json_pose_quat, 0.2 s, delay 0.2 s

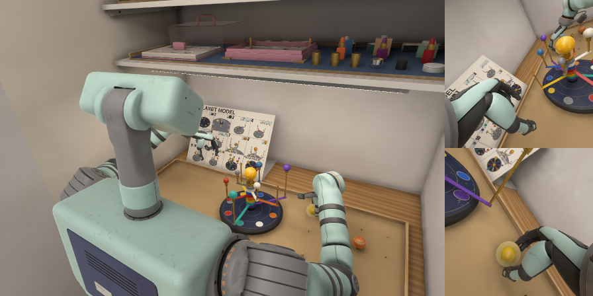R 602 -175 45, 1 0 -100, 94 34 0, 45, tips 13 11 105, 20 69 105, 5 68 105. L 531 236 196, -9 -15 -98, -87 50 0, 32, tips 13 -9 105, 13 -69 105, 5 -36 63. Base. Camera -220 -345 737, 72 50 -48, 54 -84 -6
{"right": {"position": [0.602, -0.175, 0.045], "rotation": [0.003, 0.575, 0.818, 0.001], "gripper": 0.045, "thumb": [0.013, 0.011, 0.105], "index": [0.020, 0.069, 0.105], "middle": [0.005, 0.068, 0.105]}, "left": {"position": [0.531, 0.236, 0.196], "rotation": [0.075, 0.498, -0.863, 0.044], "gripper": 0.032, "thumb": [0.013, -0.009, 0.105], "index": [0.013, -0.069, 0.105], "middle": [0.005, -0.036, 0.063]}, "base": [0.000, 0.000, 0.000]}

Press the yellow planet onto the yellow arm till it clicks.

{"right": {"position": [0.602, -0.176, 0.050], "gripper": 0.046, "thumb": [0.013, 0.010, 0.104], "index": [0.020, 0.068, 0.105]}, "left": {"rotation": [0.074, 0.498, -0.863, 0.043], "index": [0.013, -0.070, 0.105]}}
